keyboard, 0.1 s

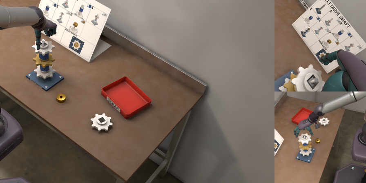R -263 1075 1261, 0 100 0, 21 0 98, 96, tips 15 -9 124, 24 103 125, 7 103 126, -10 40 66, -21 39 59. Camera 1320, 11 73 68, 99 -15 0

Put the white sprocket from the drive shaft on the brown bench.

> f4
